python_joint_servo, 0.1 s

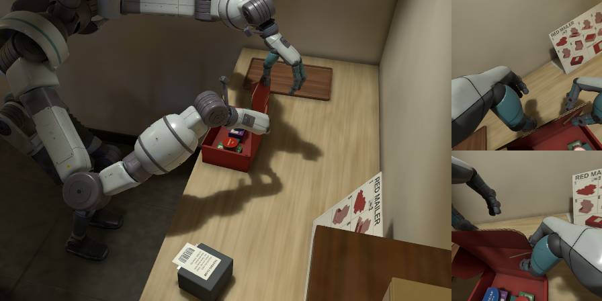R joints 74 37 -29 104 58 -70 62, 818 -115 995, 1 70 -72, 99 -12 -10, 3, tips 21 34 153, 31 56 153, 7 59 153. L joints 111 24 -62 86 58 -85 50, 869 -16 1096, -6 -13 -99, -99 13 5, 66, tips 21 -15 153, 30 -102 155, 6 -102 155. Torso joints 402. Base. Camera 969 -1324 1979, -15 72 -67, 97 23 2
right.servo_j([1.286, 0.644, -0.514, 1.812, 1.008, -1.230, 1.086])
right.gripper.move(0.003)
right.move_thumb(0.021, 0.034, 0.153)
right.move_index(0.031, 0.056, 0.153)
right.move_middle(0.007, 0.059, 0.153)
left.servo_j([1.938, 0.418, -1.086, 1.506, 1.009, -1.488, 0.871])
left.gripper.move(0.066)
left.move_thumb(0.021, -0.015, 0.153)
left.move_index(0.030, -0.102, 0.155)
left.move_middle(0.006, -0.102, 0.155)
torso.move(0.402)
base.move(0.000, 0.000, 0.000)

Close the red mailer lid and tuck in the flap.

right.servo_j([1.286, 0.644, -0.514, 1.809, 1.007, -1.228, 1.085])
right.gripper.move(0.000)
right.move_thumb(0.020, 0.057, 0.146)
right.move_index(0.029, 0.049, 0.149)
right.move_middle(0.007, 0.048, 0.146)
left.servo_j([1.916, 0.448, -1.078, 1.587, 1.009, -1.512, 0.910])
left.gripper.move(0.068)
left.move_thumb(0.021, -0.014, 0.153)
